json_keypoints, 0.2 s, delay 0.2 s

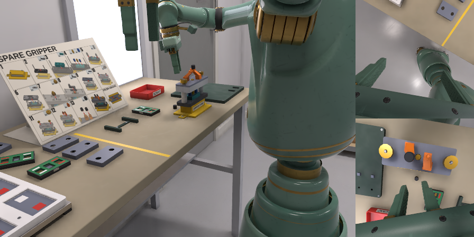R 425 -216 142, -14 -1 -99, -11 99 0, 28. L 338 334 323, 0 0 -100, 0 -100 0, 110. Base. Camera 109 935 400, 25 -90 -35, -97 -26 -4
{"right": {"points": [442.7, -214.2, 260.8, 428.0, -239.8, 142.0, 422.7, -192.0, 142.1]}, "left": {"points": [337.8, 334.3, 442.9, 337.9, 269.4, 322.9, 337.8, 399.4, 322.9]}, "base": [0.0, 0.0, 0.000]}

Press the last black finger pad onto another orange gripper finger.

{"right": {"points": [463.0, -220.8, 172.3, 436.8, -238.7, 54.2, 449.3, -192.3, 54.1]}, "left": {"points": [337.8, 334.3, 442.9, 337.9, 269.3, 322.9, 337.8, 399.3, 322.9]}, "base": [0.0, -0.1, 0.000]}
